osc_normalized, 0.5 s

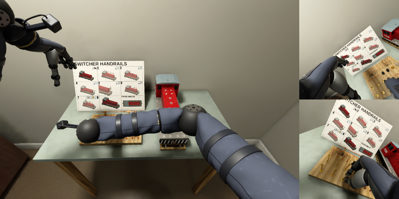R 482 208 872, 7 16 -98, 99 -11 5, 0, tips 15 37 125, 17 51 125, 6 44 68, -10 41 61, -21 41 55. L 539 288 1153, 0 0 -100, -100 0 0, 96, tips 15 12 123, 21 -106 124, 4 -106 125, -13 -107 122, -28 -104 102. Base. Camera 135 -2 1375, 76 -2 -65, -2 -100 0

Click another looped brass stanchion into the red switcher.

[0.001, 0.001, 0.063, 0.000, 0.000, 0.000, 1.00, 0.000, 0.000, 0.000, 0.000, 0.000, 0.000, 0.000, 0.000, 0.000, 0.000, 0.000, 0.000, 0.000, 0.000, 0.000, 0.000, 0.000, 0.000, 0.000, 0.000, 0.000, -1.00, 0.000, 0.000, 0.000, 0.000, 0.000, 0.000, 0.000, 0.000, 0.000, 0.000, 0.000, 0.000, 0.000, 0.000, 0.000, 0.000, 0.000, 0.000]
